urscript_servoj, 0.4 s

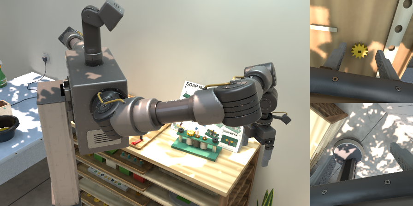R joints 119 42 -115 97 -83 21 142, 532 -353 373, 0 0 -100, 0 -100 0, 110. L joints 77 103 -126 106 -42 -9 29, 158 632 70, 0 -1 -100, -85 -52 1, 60. Torso joints 908. Base. Camera -66 -1075 1029, 27 84 -47, 95 -30 2
servoj([2.0843, 0.7344, -2.0064, 1.6963, -1.4484, 0.3625, 2.4724]) # right
rq_move(0) # right
servoj([1.3422, 1.8064, -2.1969, 1.8480, -0.7345, -0.1490, 0.5060]) # left
rq_move(116) # left
set_torso([0.908])
set_base([0.000, 0.000, 0.0000])

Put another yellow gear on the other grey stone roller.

servoj([1.2748, 1.7802, -2.2599, 1.7577, -0.5947, -0.0915, 0.4555]) # left
